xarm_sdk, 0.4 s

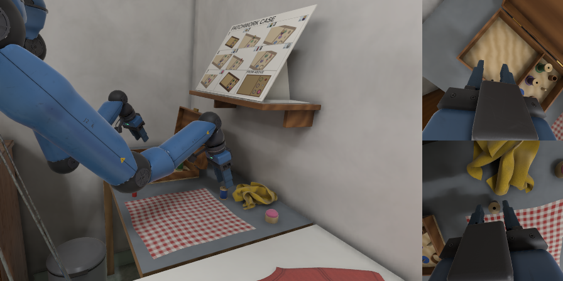R 650 30 66, 34 0 -94, 1 -100 0, 44. L 472 495 123, 50 28 -82, 50 -87 1, 39. Base. Camera 185 -682 420, 47 85 -24, 88 -47 6
right.set_servo_cartesian([650.5, 30.1, 66.2, -179.9, -20.1, 0.5])
right.set_gripper_position(397)
left.set_servo_cartesian([472.1, 495.2, 123.5, 179.6, -34.9, 30.2])
left.set_gripper_position(356)
base.move(0.0, 0.0, 0.0)

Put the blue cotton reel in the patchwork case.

right.set_servo_cartesian([649.2, 28.9, 47.8, -179.9, -20.1, 0.5])
left.set_servo_cartesian([472.1, 495.1, 123.4, 179.7, -34.9, 30.3])
base.move(0.1, 0.0, 0.0)
